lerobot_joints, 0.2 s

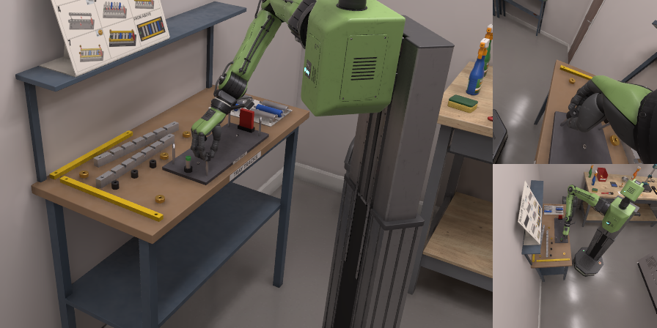R joints -57 82 116 -6 65, 297 -335 80, 1 9 -100, 91 42 5, 15, tips 14 29 125, 24 59 125, 6 60 125, -10 42 57. Torso joints 856. Base. Camera 641 1253 964, -25 -84 -49, -97 26 5
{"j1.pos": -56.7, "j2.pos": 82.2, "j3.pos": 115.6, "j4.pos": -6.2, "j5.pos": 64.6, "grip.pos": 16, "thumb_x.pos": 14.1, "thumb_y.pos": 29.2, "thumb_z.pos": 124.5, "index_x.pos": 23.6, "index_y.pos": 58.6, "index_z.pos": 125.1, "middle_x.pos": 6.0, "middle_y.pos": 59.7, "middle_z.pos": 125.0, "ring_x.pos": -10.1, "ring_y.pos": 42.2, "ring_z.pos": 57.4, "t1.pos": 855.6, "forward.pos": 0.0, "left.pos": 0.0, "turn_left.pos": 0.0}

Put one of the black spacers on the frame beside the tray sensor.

{"j1.pos": -56.5, "j2.pos": 81.5, "j3.pos": 115.5, "j4.pos": -6.1, "j5.pos": 64.0, "grip.pos": 1, "thumb_x.pos": 15.1, "thumb_y.pos": 36.9, "thumb_z.pos": 122.7, "index_x.pos": 22.7, "index_y.pos": 54.2, "index_z.pos": 123.6, "middle_x.pos": 5.7, "middle_y.pos": 56.9, "middle_z.pos": 124.1, "ring_x.pos": -10.1, "ring_y.pos": 42.2, "ring_z.pos": 57.5, "t1.pos": 827.4, "forward.pos": 0.0, "left.pos": 0.0, "turn_left.pos": 0.0}
